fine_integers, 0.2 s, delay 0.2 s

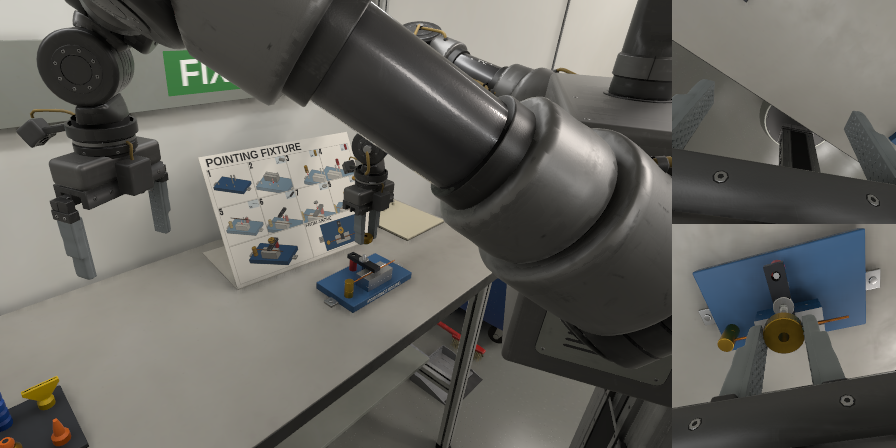R 415 -220 124, 0 0 -100, -41 -91 0, 31. L 582 248 302, 0 0 -100, 0 -100 0, 110. Base. Camera 181 582 575, 32 -83 -46, -93 -38 4
41471,-22023,12356,-30699,6621,64,3080,58243,24773,30183,31413,7,3,11000,0,0,0

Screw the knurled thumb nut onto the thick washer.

41421,-22109,9358,-30689,6613,52,0,58287,24723,30172,31417,7,-3,11000,-3,-1,1
